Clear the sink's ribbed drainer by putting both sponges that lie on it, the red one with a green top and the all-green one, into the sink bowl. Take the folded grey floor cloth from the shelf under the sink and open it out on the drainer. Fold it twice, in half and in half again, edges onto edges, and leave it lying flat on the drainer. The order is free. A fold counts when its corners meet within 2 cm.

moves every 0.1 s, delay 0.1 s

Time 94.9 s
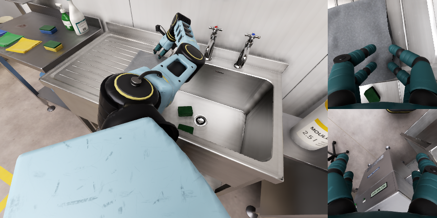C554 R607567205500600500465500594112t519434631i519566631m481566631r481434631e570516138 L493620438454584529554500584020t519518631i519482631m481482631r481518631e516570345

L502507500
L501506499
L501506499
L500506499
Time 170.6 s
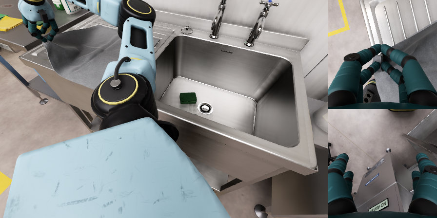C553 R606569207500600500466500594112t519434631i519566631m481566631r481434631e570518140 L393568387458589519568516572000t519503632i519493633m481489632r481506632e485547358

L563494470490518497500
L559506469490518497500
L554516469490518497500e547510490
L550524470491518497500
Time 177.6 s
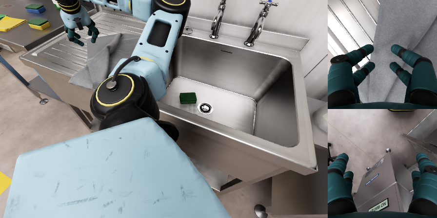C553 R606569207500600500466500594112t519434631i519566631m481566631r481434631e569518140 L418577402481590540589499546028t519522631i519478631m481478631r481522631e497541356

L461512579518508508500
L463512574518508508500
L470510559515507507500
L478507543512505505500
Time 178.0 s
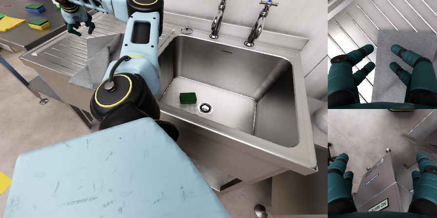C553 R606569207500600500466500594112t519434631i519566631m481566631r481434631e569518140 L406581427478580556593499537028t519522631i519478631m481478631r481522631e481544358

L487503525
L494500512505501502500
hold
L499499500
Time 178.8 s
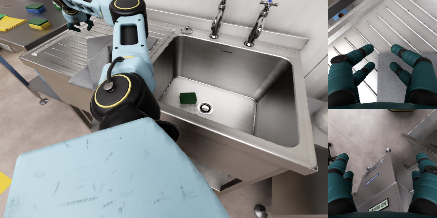C553 R606569207500600500466500594112t519434631i519566631m481566631r481434631e570518140 L401582436477574563594499534028t519522631i519478631m481478631r481522631e476545358

L500523511498500500500
L501530514497500499500
L501530514497500499500
L501524511497500499500
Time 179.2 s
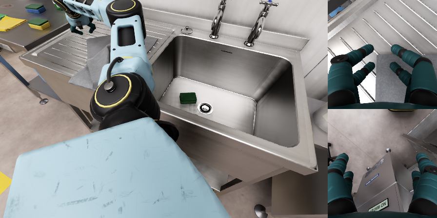C553 R606569207500600500466500594112t519434631i519566631m481566631r481434631e570518140 L402589440478576561594500534028t519522631i519478631m481478631r481522631e472548358

L501515507
hold
hold
hold
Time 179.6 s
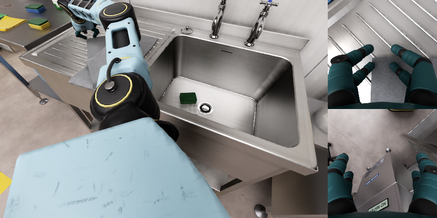C553 R606569207500600500466500594112t519434631i519566631m481566631r481434631e570518140 L402595442478577559594500534028t519522631i519478631m481478631r481522631e470549357

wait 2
L500501499
L500503498
L500505498
L500506498
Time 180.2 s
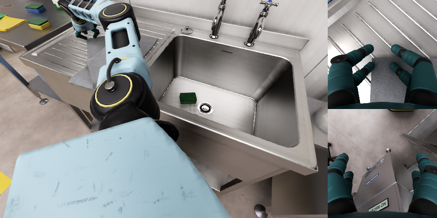C553 R606569207500600500466500594112t519434631i519566631m481566631r481434631e570518140 L402595442478577559594500534028t519522631i519478631m481478631r481522631e470549357

L499507499
L499507499
L499499499
Lm500499501
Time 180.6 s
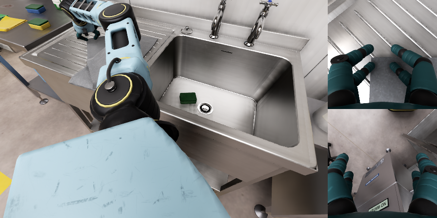C553 R606569207500600500466500594112t519434631i519566631m481566631r481434631e570518141 L402597442478577560594500534028t519522631i519478631m481478631r481522631e469549357

Lr500501501
hold
hold
hold
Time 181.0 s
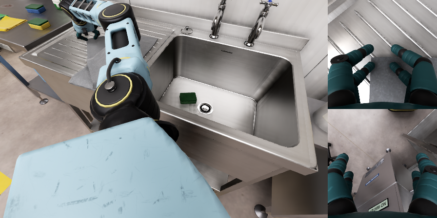C553 R606569207500600500466500594112t519434631i519566631m481566631r481434631e570518140 L402597442478577559594500534028t519522631i519478631m481478631r481522631e469549357

Lm500499500
L499500499r500502500
L499501499t500495500i500505500m500505500r500495500
hold
Lt500495500i500505500m500505500
Lt500495500i500505500m500505500r500495500
Lt500495500i500505500m500505500r500495500
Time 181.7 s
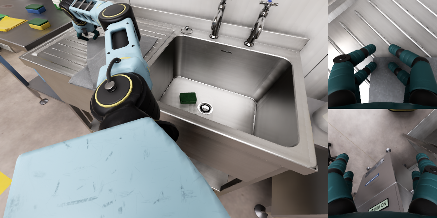C553 R606569207500600500466500594112t519434631i519566631m481566631r481434631e570518141 L402597443478577559594500534018t519517631i519482631m481482631r481518631e469549357

Lt500495500i500505500m500505500r500495500
Lt500495500i500505500m500505500r500495500
Lt500495500i500505500m500505500r500495500
Lt500495500i500505500m500505500r500495500
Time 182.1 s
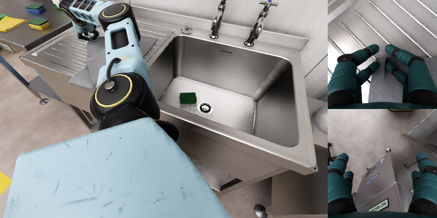C553 R606569207500600500466500594112t519434631i519566631m481566631r481434631e569518141 L402597442478577559594500534006t519511631i519488631m481487631r481513631e469549357

Lt500495500i500505500m500506500r500495500
L499499500t500495500i500505500m500507499r500494500
L499492500t500495500i500505500m500507499r500494500
L499484500t500494499i500506499m500507499r500494499
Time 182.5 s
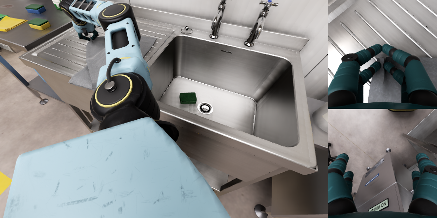C553 R606567205500600500466500594112t519434631i519566631m481566631r481434631e569517138 L403595441478577559594500534000t519506632i519492632m481490632r481510632e470547355

L499476500t500495499i500507499m500508499r500492499
L499473499t500496498i500506497m500507497r500494497
L500479498500501499500t500491496i500513494m500513494r500487494
Lt500486493i500520490m500520489r500480490
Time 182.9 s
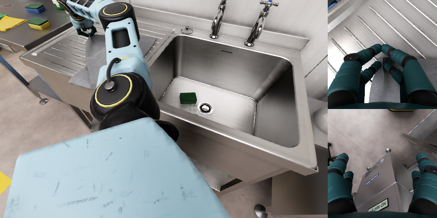C554 R606568204500600500466500594112t519434631i519566631m481566631r481434631e569517137 L402589439478578559594500534000t519504632i519492633m481491633r481510633e469547353

L499495499t500484491i500523487m500524486r500476487
Lm500524487
Lt500485492i500523487
hold
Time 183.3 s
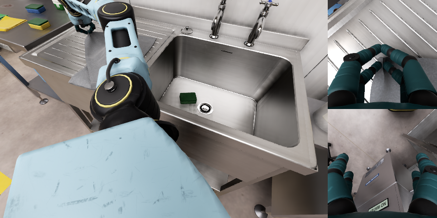C553 R606569207500600500466500594112t519434631i519566631m481566631r481434631e570518140 L402588443479578559594500534000t519503631i519493632m481492633r481509632e469548357

hold
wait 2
L499498498
hold
hold
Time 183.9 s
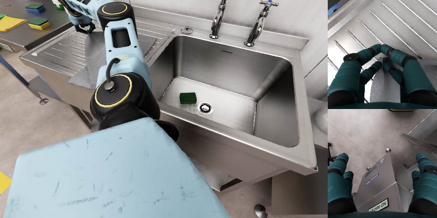C553 R606569207500600500466500594112t519434631i519566631m481566631r481434631e570518140 L402588442479578559594500534000t519503631i519493632m481492633r481509632e469548357

hold
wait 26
L503494498501499500500
L508488497501498501500
L516477495502497501500
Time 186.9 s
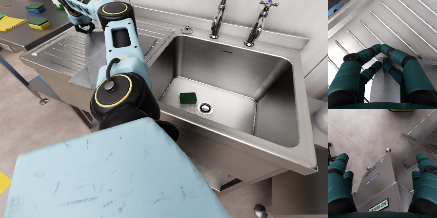C553 R606569207500600500466500594112t519434631i519566631m481566631r481434631e570518140 L402587442479578559594499534000t519503631i519493632m481492633r481509632e470547357

L524467494502497502500
L532460493502496502500
L538457492502495502500
L546458492504493502500
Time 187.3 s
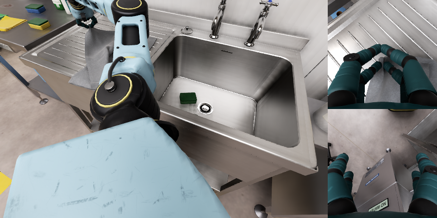C553 R606569207500600500466500594112t519434631i519566631m481566631r481434631e570518140 L410577441475576560593501537000t519503631i519493632m481492633r481509632e483544358

L554460493505490503500
L561465494506489504500
L566472495506488504500
L568484495506488504500
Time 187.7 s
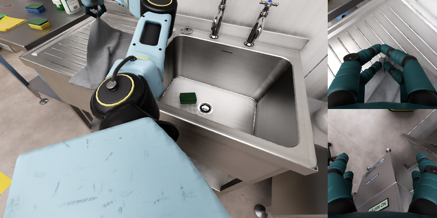C553 R606569207500600500466500594112t519434631i519566631m481566631r481434631e570518140 L426565439467571562589501546000t519503631i519493632m481492633r481509632e503543355

L566496496506487504500
L563510497506488504500
L559520499506488504500
L556527500506489504500
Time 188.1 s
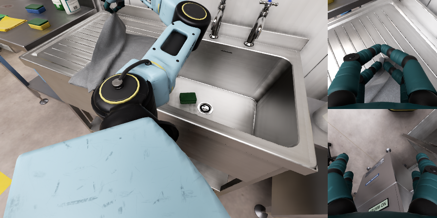C553 R605567204500600500466500594112t519434631i519566631m481566631r481434631e568517138 L447562436456565562582501557000t519503631i519493632m481492633r481509632e520549345

L553531500505489504500
L550532499505490504500
L546531499505491503500
L537525499504493503500
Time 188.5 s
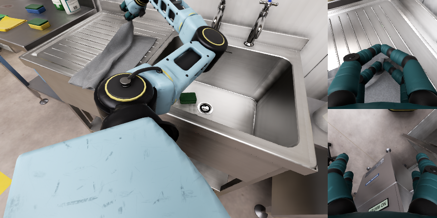C553 R607567207500600500465500594112t519434631i519566631m481566631r481434631e571516140 L464571438445559560574501567000t519503631i519493632m481492633r481509632e530560340

L527518499503495502500
L516511499
L507505499
hold
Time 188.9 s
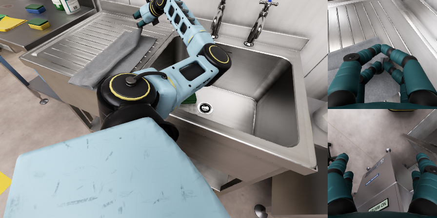C553 R607567207500600500465500594112t519434631i519566631m481566631r481434631e571516140 L472577438441556559571500571000t519503631i519493632m481492633r481509632e532565337

hold
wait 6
L500495499500498500500
L500490499500495499500
L501482498500492499500
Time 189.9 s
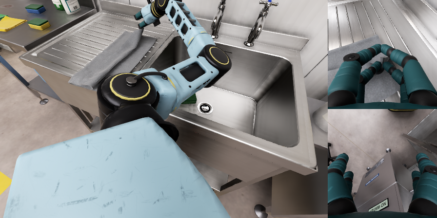C553 R605567204500600500466500594112t519434631i519566631m481566631r481434631e568517137 L473577436441556558571500571000t519503631i519493632m481492633r481509632e531565335

L501474498499488498500
L503470497499484498500
L505471496499481498500
L508485496499483499500
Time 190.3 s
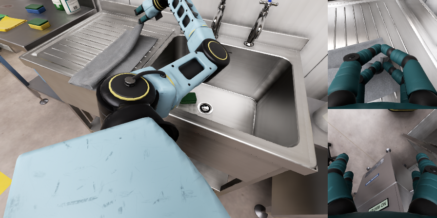C553 R607567207500600500465500594112t519434631i519566631m481566631r481434631e571516140 L474569438435558549560500580000t519503631i519493632m481491633r481508632e529560341

L510501495500487500500
L511517496500492501500
L512525496501495501500r500477488
L512530497501497501500
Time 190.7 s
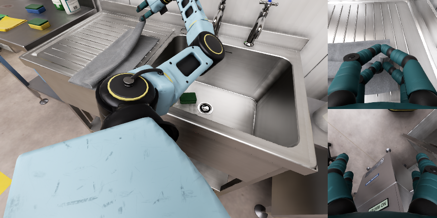C553 R605567204500600500466500594112t519434631i519566631m481566631r481434631e568517137 L477570435429558540549500587000t519503631i519493632m481491633r481508632e526562340

L511531497
L510530497501498501500
L509528497
L508523498500498500500
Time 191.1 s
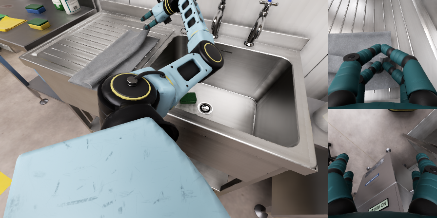C553 R607567207500600500465500594112t519434631i519566631m481566631r481434631e571516140 L480579436427556538546500589000t519503631i519493632m481491633r481508632e528567340

L505516498
L503509498500499500500
hold
L500501499
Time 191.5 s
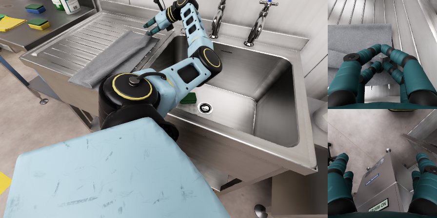C553 R607567207500600500465500594112t519434631i519566631m481566631r481434631e571516140 L482585435426556537545500589000t519503631i519493632m481491633r481508632e527568340

hold
hold
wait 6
L500502499501500501500
L502505499502500503500
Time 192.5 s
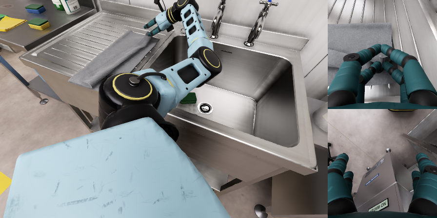C553 R607567207500600500465500594112t519434631i519566631m481566631r481434631e571516140 L482585436426556537545500589000t519503631i519493632m481491633r481508632e527569340

L504509499503500505500
L506512499503500506500
L506513499503500506500
L505511499503500505500
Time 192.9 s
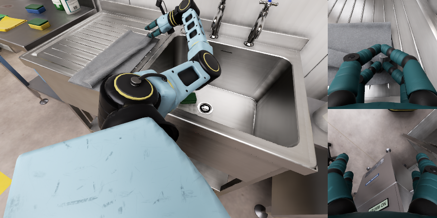C553 R605567204500600500466500594112t519434631i519566631m481566631r481434631e568517137 L483588434423551539546500589000t519503631i519493632m481491633r481508632e526573337

L503507499
hold
hold
hold
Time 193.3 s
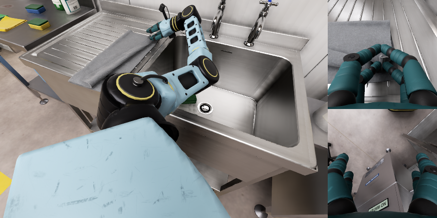C553 R607567207500600500465500594112t519434631i519566631m481566631r481434631e571516140 L485590436421547540545500589000t519503631i519493632m481491633r481508632e527574338

Li500523488m500524487
Lt500494495i500514492m500515491r500486492
Lt500510499i500496497m500498497r500503498
Lt500520500i500484499m500486498r500515499
Lt500519500i500482500m500484499r500518500
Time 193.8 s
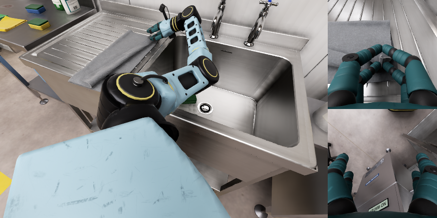C553 R607567207500600500465500594112t519434631i519566631m481566631r481434631e571516140 L485590436421547540545500589007t519512631i519489630m481488631r481512630e527574338

Lm500486500
Lt500505500m500493500r500507500
Lm500498500r500502500
hold
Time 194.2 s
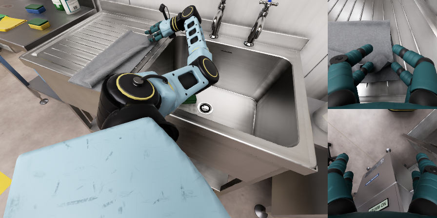C553 R607567207500600500465500594112t519434631i519566631m481566631r481434631e571516140 L485590436421547540545500589033t519525631i519475631m481475631r481525631e527574338

L502494498r500499500
L504488496
L506477492
L505468487498500498500t500495500i500505500m500505500r500495500
L493462480494500490500e514478496
